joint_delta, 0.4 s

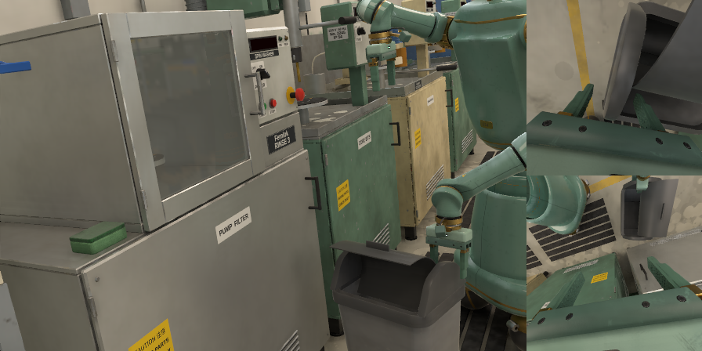R joints 127 11 -101 86 -99 102 -89, 501 34 960, 0 -2 -100, 77 64 -1, 110. L joints 47 31 -63 61 61 -69 81, 503 321 462, 10 5 -99, 49 -87 0, 70. Torso joints 183. Camera 1253 1490 1117, -22 -95 -24, -96 26 -14

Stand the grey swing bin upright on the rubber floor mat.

L506442500369484581421500
